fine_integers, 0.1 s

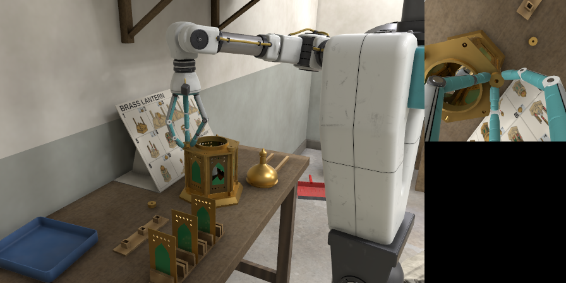R 556 -191 176, 0 -1 -100, 97 23 0, 18, tips 0 -14 199, 16 8 200, -12 6 199. Base. Camera -82 499 511, 59 -74 -33, -79 -62 -1
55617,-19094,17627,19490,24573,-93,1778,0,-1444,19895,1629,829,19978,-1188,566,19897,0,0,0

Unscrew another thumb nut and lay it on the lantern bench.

55617,-18903,17689,10454,29656,-18,275,0,-338,19570,1,-459,19275,533,502,19353,9,8,5
